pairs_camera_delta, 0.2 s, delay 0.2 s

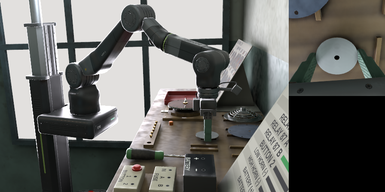R 201 119 1027, 3 97 23, -16 23 -96, 71. Base. Camera 378, -4 -97 -23

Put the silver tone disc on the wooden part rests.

position x=+2 y=+0 z=+2 rotation rx=-0.1 ry=+0.0 rz=+0.0 grip=-6 | base forward=+0 left=+0 turn_left=+0.0
